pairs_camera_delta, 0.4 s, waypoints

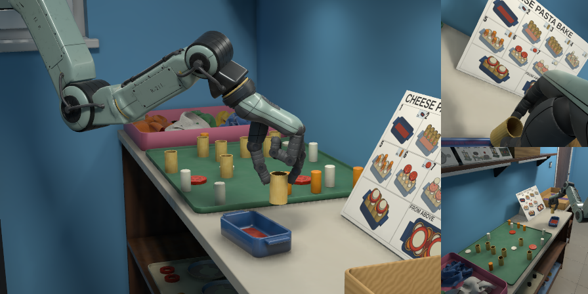R 108 53 1335, 2 97 23, 100 -1 -5, 14, tips 20 34 148, 20 81 150, 8 54 76, -13 52 68. Base. Camera 501, -2 -97 -23

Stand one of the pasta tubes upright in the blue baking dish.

position x=-3 y=+25 z=-15 rotation rx=-0.3 ry=+0.2 rz=+0.1 grip=-14 thumb thumb_x=+1 thumb_y=+9 thumb_z=-2 index index_x=+1 index_y=-8 index_z=-2 middle middle_x=+0 middle_y=-1 middle_z=+1 ring ring_x=+0 ring_y=-1 ring_z=+0 | base forward=+0 left=+0 turn_left=+0.0
